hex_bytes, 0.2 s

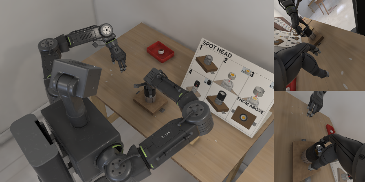R 15 1054 911, 1 100 -1, -6 1 100, 75, tips 13 -5 105, 20 83 105, 6 83 106, -8 34 55, -18 33 49. L -148 1078 1099, 0 100 -1, -65 1 76, 64, tips 12 -1 105, 20 -77 105, 5 -78 105, -8 -34 55, -18 -33 50. Base. Camera 1156, -3 76 65, 100 5 0

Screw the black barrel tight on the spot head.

8038037FF7FF7FF4D9163800800800800800800800800800800800800800800800800800800800800800347800800800800800800800800800800800800800800800800800800
